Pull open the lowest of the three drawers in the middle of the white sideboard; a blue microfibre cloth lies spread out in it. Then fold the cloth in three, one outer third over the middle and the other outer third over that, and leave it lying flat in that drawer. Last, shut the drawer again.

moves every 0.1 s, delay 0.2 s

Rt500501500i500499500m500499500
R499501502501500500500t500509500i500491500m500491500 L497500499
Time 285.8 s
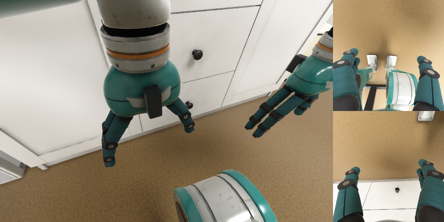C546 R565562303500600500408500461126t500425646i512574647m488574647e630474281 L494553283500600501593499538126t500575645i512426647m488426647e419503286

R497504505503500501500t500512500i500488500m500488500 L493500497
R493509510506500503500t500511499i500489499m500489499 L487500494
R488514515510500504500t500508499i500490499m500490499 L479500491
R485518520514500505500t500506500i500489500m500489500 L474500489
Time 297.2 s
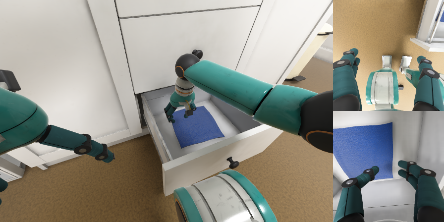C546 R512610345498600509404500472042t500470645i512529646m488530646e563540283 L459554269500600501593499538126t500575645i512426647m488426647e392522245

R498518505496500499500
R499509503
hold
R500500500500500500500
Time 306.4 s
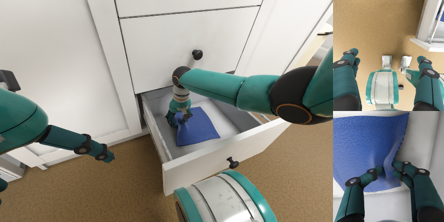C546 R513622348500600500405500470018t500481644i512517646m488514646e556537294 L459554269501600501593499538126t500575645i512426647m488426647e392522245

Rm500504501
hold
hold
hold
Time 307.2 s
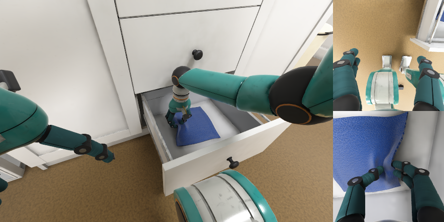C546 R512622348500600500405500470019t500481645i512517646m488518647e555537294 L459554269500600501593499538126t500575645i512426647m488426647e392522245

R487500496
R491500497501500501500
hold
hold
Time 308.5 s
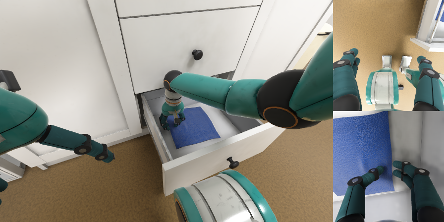C546 R505625346499600501403500477019t500481645i512517646m488518647e550538292 L459554269500600501593499538126t500575645i512426647m488426647e392522245

R499505500
R499505500
R500505500
R500505500
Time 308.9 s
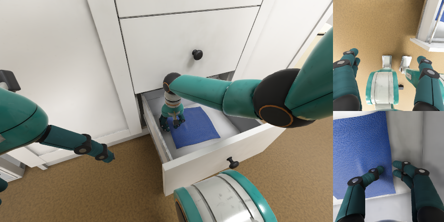C546 R505627346500600501402500480019t500481646i512517646m488518647e548538293 L459554269500600501593499538126t500575645i512426647m488426647e392522245

R500505500t500499500
R500500500
hold
hold
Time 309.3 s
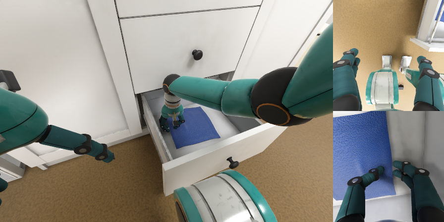C546 R505628346500600501402500480018t500482645i512517646m488518647e547538293 L459554269500600501593499538126t500575645i512426647m488426647e392522245

hold
hold
Rt500498501
hold
R500502500
R500503500
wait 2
Rt500515498i500485497m500485497
hold
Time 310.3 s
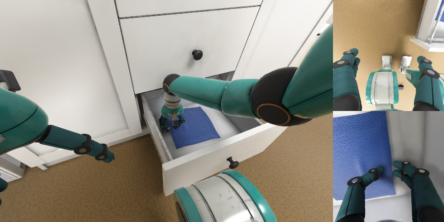C546 R505628346500600501402500480019t500481645i512517646m488518647e547538293 L459554269500600501593499538126t500575645i512426647m488426647e392522245

Rm500488497
hold
hold
hold
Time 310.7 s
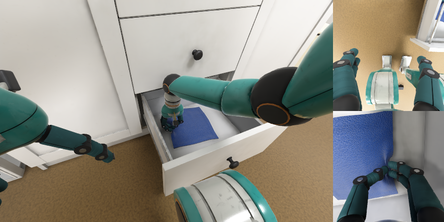C546 R505628346500600501402500480000t500492645i512507645m488507645e547538293 L459554269500600501593499538126t500575645i512426647m488426647e392522245

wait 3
R500501499499500502500
R501499499499500504500
R502496500499500506500
R503493501498500509500
R505490501497500513500
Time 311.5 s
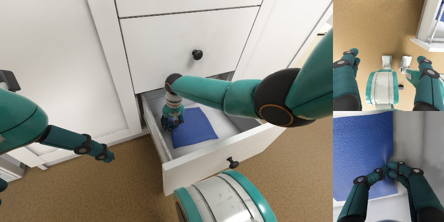C546 R505627346496600500402496480000t500492645i512507645m488507645e548538293 L459554269500600501593499538126t500575645i512426647m488426647e392522245

R506488501497500515500
R507487502497500517500
R509487503497499518500
R512488504497499516500
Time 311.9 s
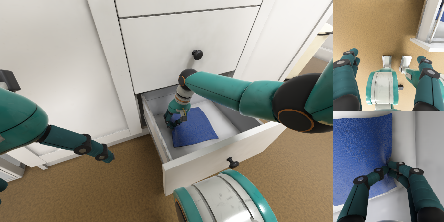C546 R507623346480598497404480480000t500492645i512507645m488507645e556538290 L459554269501600501593499538126t500575645i512426647m488426647e392522245

R515489505497500513500
R520492506498500510500
R525496507499500507500
R526502507500500499500
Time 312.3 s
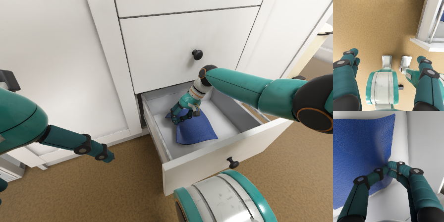C546 R511618348458591492411458481000t500492645i512506645m488507645e564538290 L459554269501600501593499538126t500575645i512426647m488426647e392522245

R523507507501500493500
R518512505502500492500
R513515504501500495500
R509514503501500497500
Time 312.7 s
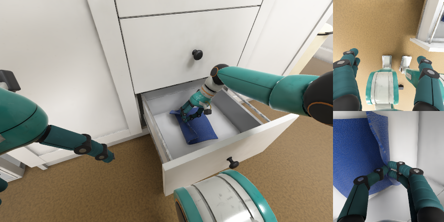C546 R522618351458590492412457481000t500492645i512506645m488507645e569536291 L459554269500600501593499538126t500575645i512426647m488426647e392522245

R506510502501500498500
hold
hold
hold
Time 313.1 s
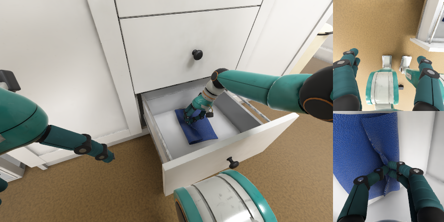C546 R526624352463593493410462481000t500492645i512506645m488507645e568536293 L459554269500600501593499538126t500575645i512426647m488426647e392522245

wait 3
Rt500488501i500513502m500512502
R501501500t500485500i500516502m500515502
R505500501500500498500m500514502
R510499503501501497500t500496500i500504500m500505500
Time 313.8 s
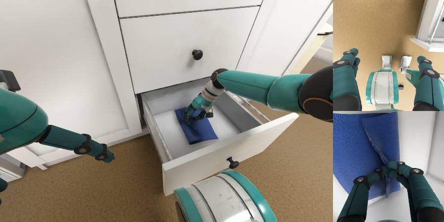C546 R526624352463593494409462481000t500491645i512508645m488508645e568536293 L459554269500600501593499538126t500575645i512426647m488426647e392522245

R514498504502502495500i500499500m500499500
R517497505501504494500t500502501
R518493504499513492500t500502500
R516489502497524490500t500501500i500499500
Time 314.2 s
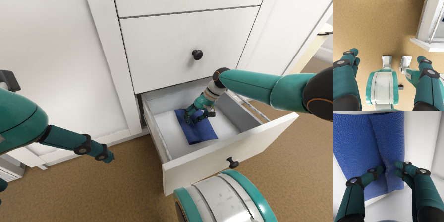C546 R529624353466594495408466481024t500479645i512520647m488520647e570535293 L459554269500600501593499538126t500575645i512426647m488426647e392522245

R512491501495534491500e497506486
R509495502494540494500e490507487
R507498501495542497500e488507487
R506499501496543498500e487507487
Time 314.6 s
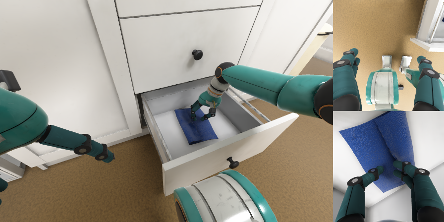C546 R537620355479598500403479514021t500481645i512518647m488518647e572536289 L459554269500600501593499538126t500575645i512426647m488426647e392522245

R505499500496543499500e485506488
R504500501496543499500e483506490
R504500501496543499500e481505492
R504500501495543499500e479504494
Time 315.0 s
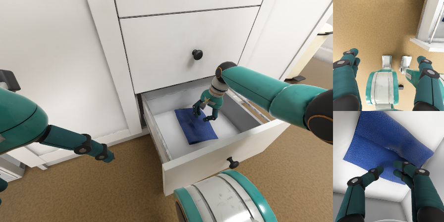C546 R540620356484599505425484564020t500481645i512518647m488518647e566539283 L459554269500600501593499538126t500575645i512426647m488426647e392522245

R504500501496543499500
R504500502496543499500
R504500502496543499500
R504501502495543499500
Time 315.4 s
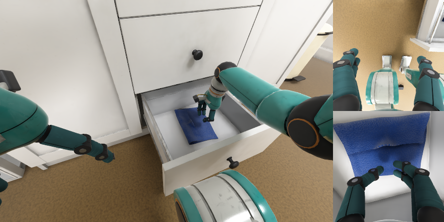C546 R542620356490599508487491599020t500481645i512518647m488518647e557541281 L459554269500600501593499538126t500575645i512426647m488426647e392522245

R503501502495543499500
R504501502496543498500
R505502502496542498500
R506504503496542499500
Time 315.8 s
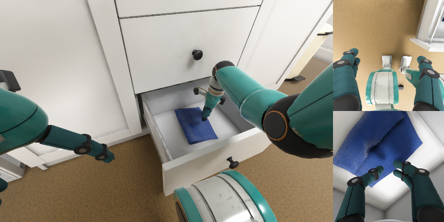C546 R544620357495600506543496590020t500481645i512518647m488518647e549541282 L459554269500600501593499538126t500575645i512426647m488426647e392522245

R506505504497538500500
R506506504497531500500
R505505504498522500500
R503503503499514500500
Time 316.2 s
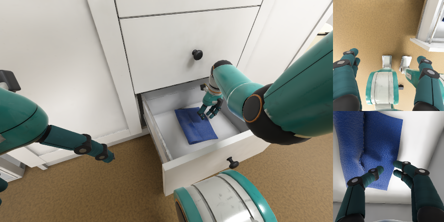C546 R547621358499600502591500542020t500481645i512518647m488518647e542539287 L459554269500600501593499538126t500575645i512426647m488426647e392522245

hold
hold
R501500500500500499500
hold
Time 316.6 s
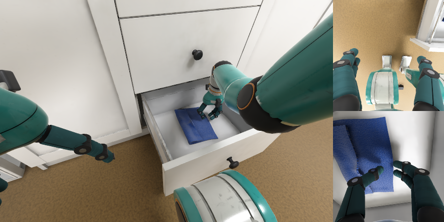C546 R548623359499600500598501520020t500481645i512518647m488518647e541538290 L459554269500600501593499538126t500575645i512426647m488426647e392522245

hold
hold
R500502499
R500504499
R501505498500501500500
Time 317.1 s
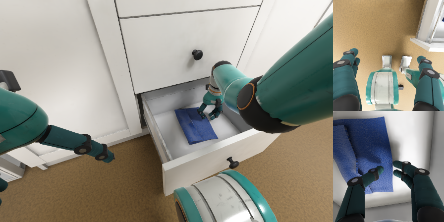C546 R548623359500600500598500520020t500481645i512518647m488518647e541538290 L459554269500600501593499538126t500575645i512426647m488426647e392522245

R501505498
R501505498
R501505499
R501505500
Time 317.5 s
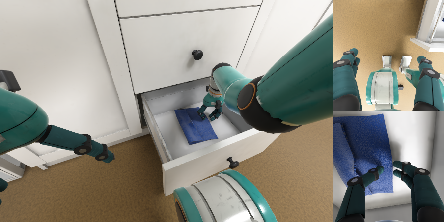C546 R548625358500600500598500519020t500481645i512518647m488518647e541538290 L459554269500600501593499538126t500575645i512426647m488426647e392522245

R500506500
R499505500
R499505500
R500500500
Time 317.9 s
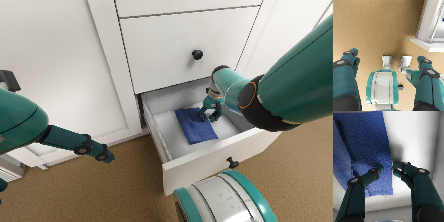C546 R549627358500600500598500519020t500481645i512518647m488518647e542538291 L459554269500600501593499538126t500575645i512426647m488426647e392522245

hold
hold
hold
hold
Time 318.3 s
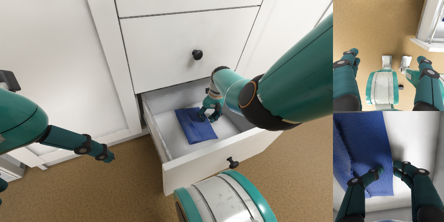C546 R549627358500600500598500519020t500481645i512518647m488518647e542538291 L459554269500600501593499538126t500575645i512426647m488426647e392522245

hold
R500502500
R500503500
Rt500499501
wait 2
Rt500515497i500484496m500484496
hold
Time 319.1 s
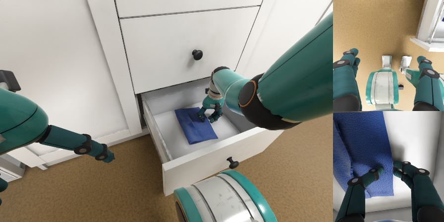C546 R549628358500600500598500520020t500481645i512518647m488518647e542538291 L459554269501600501593499538126t500575645i512426647m488426647e392522245

Rt500512498
hold
hold
hold
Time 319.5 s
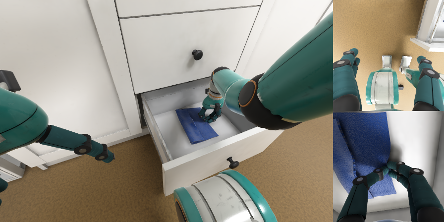C546 R549628358500600500598500520000t500492644i512505644m488507644e542538291 L459554269500600501593499538126t500575645i512426647m488426647e392522245

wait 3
R500501500t500487501i500516504m500514503
R500499500t500485501i500519504m500516503
R500496499t500484501m500515502
R500493499t500489501i500504501m500505501
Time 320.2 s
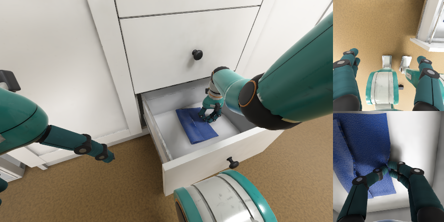C546 R549628358500600500598500520000t500491644i512507644m488508645e542538291 L459554269500600501593499538126t500575645i512426647m488426647e392522245

R500491500t500498501i500499500m500499500
R500491501t500504500i500497499
R500495500
Rt500504500
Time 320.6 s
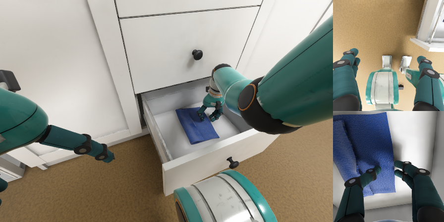C546 R549624358500600500598500520027t500476646i512520647m488520647e541538290 L459554269500600501593499538126t500575645i512426647m488426647e392522245

Rt500502500m500499500
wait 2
R500502501
R501504501500499500500
R501505501500498500500
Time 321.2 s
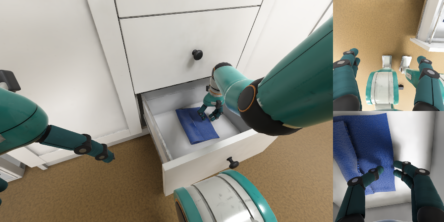C546 R549624358500600500598500520021t500481646i512518646m488518647e541538289 L459554269500600501593499538126t500575645i512426647m488426647e392522245

R500505501500498500500
R500505501
R500506500500499500500
R500506500
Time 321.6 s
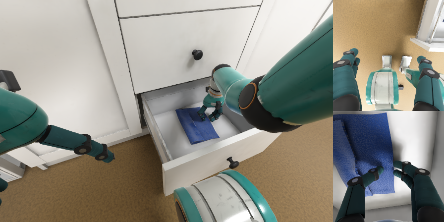C546 R549626359500600500598500522021t500481646i512518646m488518647e542538291 L459554269500600501593499538126t500575645i512426647m488426647e392522245

R500505500
R500500500
hold
hold
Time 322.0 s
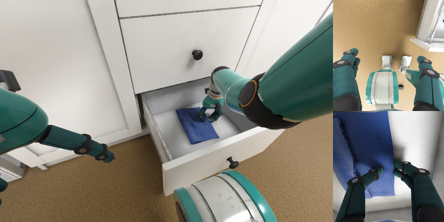C546 R549628359500600500597500522020t500481645i512518646m488518647e542538292 L459554269500600501593499538126t500575645i512426647m488426647e392522245

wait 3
R500502500
R500503500
R500503499
hold
hold
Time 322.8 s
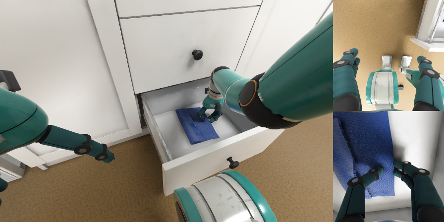C546 R549628359500600500597500522020t500482645i512518646m488518647e542538292 L459554269500600501593499538126t500575645i512426647m488426647e392522245

Rt500515497i500484496m500484496
hold
Rt500512498i500487497
hold
hold
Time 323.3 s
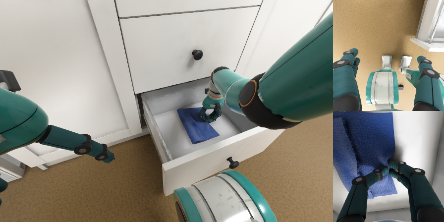C546 R549628359500600500597500522000t500492643i512507644m488507645e542538292 L459554269500600501593499538126t500575645i512426647m488426647e392522245

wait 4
R499498499501500500500
R497493499503500499500
R494486498504499497500m500497499
R491481496505499496500
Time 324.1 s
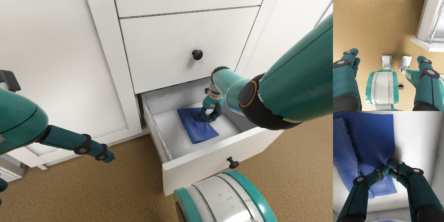C546 R549627359500600500597500522000t500493644i512506644m488506644e542538291 L459554269500600501593499538126t500575645i512426647m488426647e392522245

R486480495506499494500
R482484494506500492500
R477490493506500490500
R474496492505501489500
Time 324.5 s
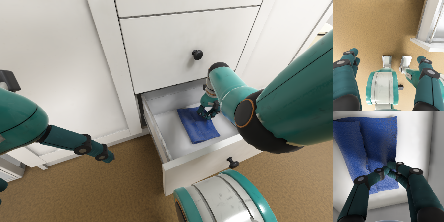C546 R545620357506600508597492523000t500494644i512504644m488504644e537540281 L459554269500600501593499538126t500575645i512426647m488426647e392522245

R477500493504501491500
R488501497
hold
hold
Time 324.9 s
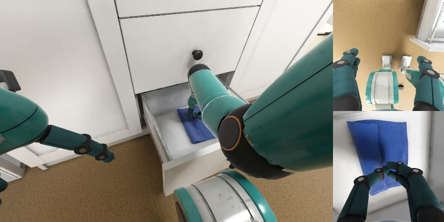C546 R536617355519597515595478522000t500494644i512504644m488504644e529539274 L459554269500600501593499538126t500575645i512426647m488426647e392522245

R504501501499500501500t500490502i500511503m500511503
R509501503497500503500t500485502i500516503m500516503
R517503507495499507500
R525505510493499510500
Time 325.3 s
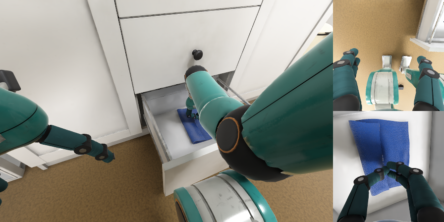C546 R535618354520597516595477521000t500493644i512506644m488505644e529539274 L459554269501600501593499538126t500575645i512426647m488426647e392522245

R527508511492499511500t500497500
R524510510493499510500
R518509507495499508500
R511506504496500505500
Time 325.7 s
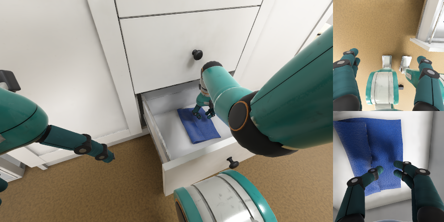C546 R544620358508599506597491524023t500479646i512519647m488519647e536539283 L459554269500600501593499538126t500575645i512426647m488426647e392522245

R505503502498500502500
hold
R500500499
hold
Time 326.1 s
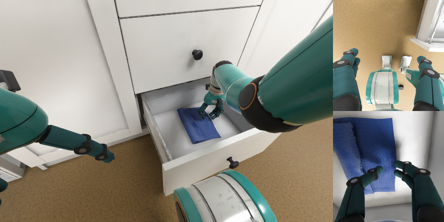C546 R549623360500600500597500525024t500479646i512520647m488520647e542538290 L459554269500600501593499538126t500575645i512426647m488426647e392522245

hold
R501502500
R503504500500501500500
R503504500
R503504500500501500500
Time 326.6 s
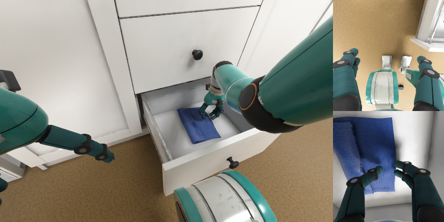C546 R549623359500600500597500525024t500479646i512520647m488520647e542538290 L459554269500600501593499538126t500575645i512426647m488426647e392522245

R503504500500501500500
R503504500500501500500
R502504500500501500500
R501505501
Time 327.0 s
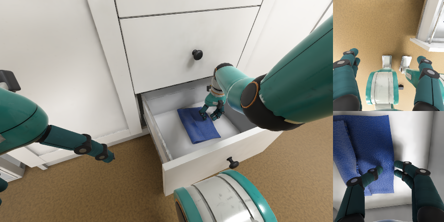C546 R551625359500600500597500523024t500479646i512520647m488520647e543538291 L459554269500600501593499538126t500575645i512426647m488426647e392522245

R500505501
R500505500
R500505500
R500506500
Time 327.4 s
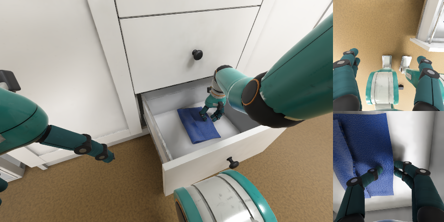C546 R551627360500600500597500523024t500479646i512520647m488520647e543538292 L459554269500600501593499538126t500575645i512426647m488426647e392522245

R500500499
R501499499
hold
hold
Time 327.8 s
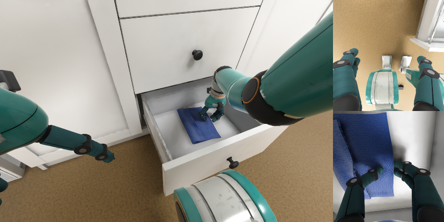C546 R551628360500600500597500523023t500479645i512520647m488520647e544538293 L459554269501600501593499538126t500575645i512426647m488426647e392522245

hold
hold
R500502500
R500504500
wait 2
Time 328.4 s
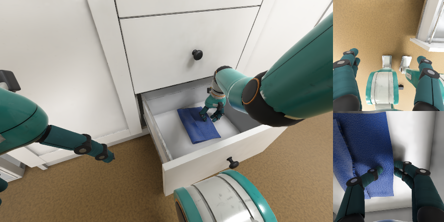C546 R551628360500600500597500523023t500479645i512520647m488520647e544537293 L459554269500600501593499538126t500575645i512426647m488426647e392522245

Rt500509500i500491500m500492500
Rt500517497i500483496m500483496
Rt500515498
hold
hold
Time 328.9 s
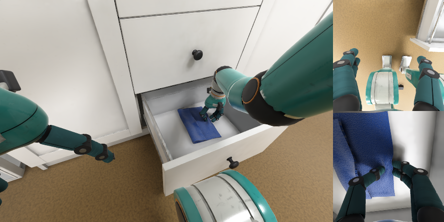C546 R551628360499600500597501523009t500487645i512513646m488513646e544537293 L459554269501600501593499538126t500575645i512426647m488426647e392522245

R500502499
hold
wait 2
R499499499501500499500
R498494498502500499500
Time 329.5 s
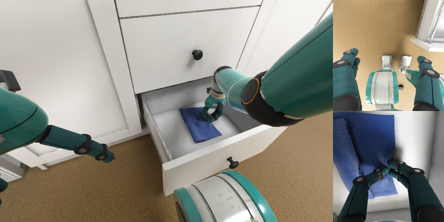C546 R551628360500600500597500523000t500492645i512508645m488508645e544537293 L459554269500600501593499538126t500575645i512426647m488426647e392522245

R495486497504499498500
R492480497506499496500
R486480496506500494500
R482484494506500492500
